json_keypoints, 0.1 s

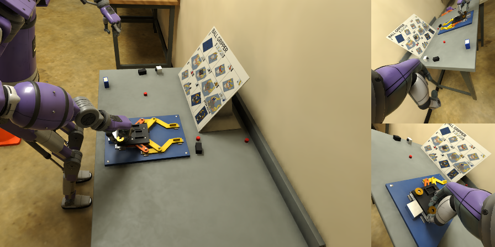R 341 -361 892, 0 0 -100, 89 46 0, 17, tips 15 30 124, 25 62 125, 6 63 125, -10 43 56. L 326 311 957, -1 0 -100, -70 72 1, 17, tips 17 -25 107, 17 -69 108, 6 -44 74, -10 -40 66. Base. Camera 384 -973 1575, 22 68 -70, 97 -21 10
{"right": {"points": [341.3, -361.7, 1011.8, 324.4, -370.0, 891.8, 357.4, -352.9, 891.8], "thumb": [15.2, 30.4, 123.9], "index": [24.6, 62.1, 124.7], "middle": [6.2, 62.9, 124.9], "ring": [-10.0, 43.0, 55.7]}, "left": {"points": [327.5, 311.5, 1076.9, 313.2, 324.1, 957.0, 338.8, 297.9, 956.8], "thumb": [17.4, -24.7, 106.5], "index": [16.9, -69.1, 107.8], "middle": [6.4, -43.6, 74.5], "ring": [-10.0, -40.4, 65.9]}, "base": [0.0, 0.0, 0.000]}

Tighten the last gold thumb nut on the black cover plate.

{"right": {"points": [341.4, -362.3, 1010.8, 330.4, -365.3, 890.8, 351.9, -358.5, 890.8], "thumb": [16.8, 49.2, 117.8], "index": [22.3, 53.6, 121.9], "middle": [5.5, 54.0, 120.9], "ring": [-9.9, 43.0, 55.6]}, "left": {"points": [327.8, 311.1, 1077.0, 313.5, 323.8, 957.1, 339.2, 297.5, 956.9], "thumb": [17.6, -24.2, 106.5], "index": [16.6, -69.1, 107.8], "middle": [6.3, -43.9, 74.5], "ring": [-10.0, -40.7, 65.4]}}
